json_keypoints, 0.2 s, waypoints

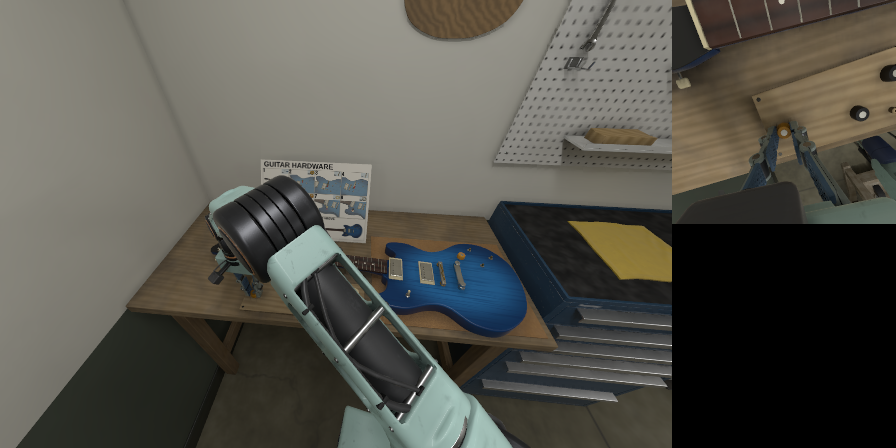R 334 515 35, -1 -1 -100, 11 -99 1, 22. Base. Head 15 42. Camera 1 157 687, 72 19 -67, 26 -97 0
{"arm": {"points": [335.1, 515.7, 154.8, 332.0, 535.9, 34.7, 336.6, 493.8, 35.0]}, "base": [0.0, 0.0, 0.000], "head": [0.262, 0.733]}

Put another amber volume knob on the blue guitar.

{"arm": {"points": [335.1, 515.8, 158.8, 332.4, 531.9, 38.7, 336.2, 497.8, 39.0]}, "base": [-0.2, -0.1, 0.000]}
